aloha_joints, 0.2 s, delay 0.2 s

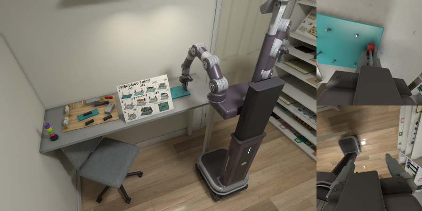R joints 59 11 -1 117 0 53 -59, 231 -471 274, 0 0 -100, 0 -100 0, 94. L joints 5 44 21 85 0 30 -5, 494 223 40, 0 0 -100, 0 -100 0, 17. Torso joints 846. Base. Camera -844 904 1094, 73 -22 -65, -33 -94 -5
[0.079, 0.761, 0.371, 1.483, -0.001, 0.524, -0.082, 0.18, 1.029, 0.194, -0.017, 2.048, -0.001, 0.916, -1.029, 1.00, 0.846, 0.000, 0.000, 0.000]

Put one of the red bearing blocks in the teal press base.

[0.078, 0.761, 0.371, 1.482, -0.002, 0.526, -0.080, 0.29, 1.030, 0.194, -0.017, 2.048, 0.000, 0.916, -1.030, 1.00, 0.846, 0.000, 0.000, 0.000]
